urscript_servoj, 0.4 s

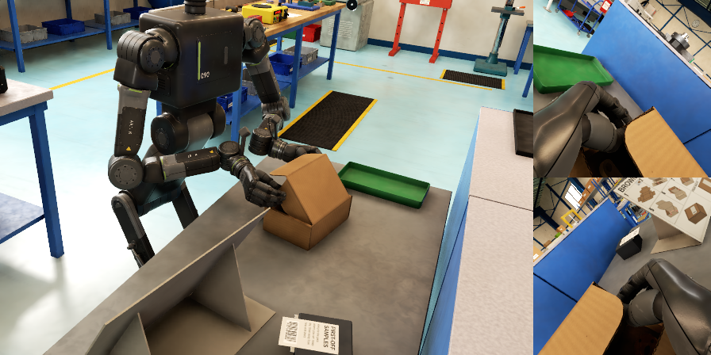R joints -2 16 -51 112 -69 -74 161, 407 -91 136, 92 32 -21, 33 -94 0, 0, tips 14 41 124, 17 54 125, 4 55 125, -13 52 121, -28 51 110. L joints 8 29 -63 116 -60 -83 168, 409 122 135, 91 -35 -22, -36 -93 0, 0, tips 15 -38 124, 22 -53 125, 5 -53 125, -12 -50 121, -27 -48 108. Torso joints 378. Base. Camera 1011 -1076 776, -49 74 -46, 81 59 8
servoj([-0.0359, 0.2813, -0.8981, 1.9592, -1.2071, -1.2972, 2.8111]) # right
rq_move(255) # right
set_thumb([0.014, 0.041, 0.124]) # right
set_index([0.017, 0.054, 0.125]) # right
set_middle([0.004, 0.055, 0.125]) # right
set_ring([-0.013, 0.052, 0.121]) # right
set_little([-0.028, 0.051, 0.110]) # right
servoj([0.1408, 0.5103, -1.0939, 2.0172, -1.0396, -1.4406, 2.9383]) # left
rq_move(255) # left
set_thumb([0.015, -0.038, 0.124]) # left
set_index([0.022, -0.053, 0.125]) # left
set_middle([0.005, -0.053, 0.125]) # left
set_ring([-0.012, -0.050, 0.121]) # left
set_little([-0.027, -0.048, 0.108]) # left
set_torso([0.378])
set_base([0.000, 0.000, 0.0000])

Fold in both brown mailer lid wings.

servoj([-0.0374, 0.2862, -0.8989, 1.9660, -1.1921, -1.2889, 2.8050]) # right
set_thumb([0.015, 0.067, 0.112]) # right
set_index([0.020, 0.035, 0.116]) # right
set_middle([0.005, 0.044, 0.120]) # right
set_ring([-0.012, 0.048, 0.120]) # right
set_little([-0.028, 0.052, 0.109]) # right
servoj([0.1421, 0.5117, -1.0964, 2.0189, -1.0294, -1.4321, 2.9328]) # left
rq_move(238) # left
set_thumb([0.016, -0.035, 0.124]) # left
set_index([0.021, -0.056, 0.126]) # left
set_middle([0.005, -0.057, 0.125]) # left
set_ring([-0.011, -0.054, 0.121]) # left
set_little([-0.027, -0.053, 0.108]) # left
